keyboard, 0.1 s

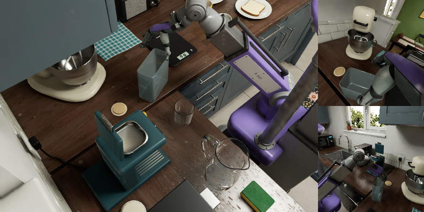R -18 729 733, -19 93 -32, -82 3 57, 93, tips 15 -10 122, 21 103 119, 4 105 123, -13 105 119, -28 102 98. Camera 952, 0 83 55, 100 0 0

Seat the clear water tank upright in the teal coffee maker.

> d3 f1 w7 k1 q1 j1
